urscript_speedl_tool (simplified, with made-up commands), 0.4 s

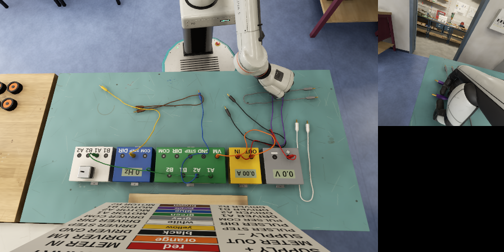R 328 769 450, 9 96 28, 95 0 -31, 5, tips 24 48 154, 25 85 157, 9 62 105, -14 57 94, -30 55 85. Base. Camera 774, -4 95 32, 100 5 0

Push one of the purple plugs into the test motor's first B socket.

speedl(in_tool([0.010, 0.008, -0.028, 0.00, 0.00, 0.00]), a=5)
rq_move(246)
set_thumb([0.000, 0.000, 0.000])
set_index([0.000, 0.000, 0.000])
set_middle([0.000, 0.000, 0.000])
set_ring([0.000, 0.000, 0.000])
set_little([0.000, 0.000, 0.000])
set_base([0.000, 0.000, 0.000])
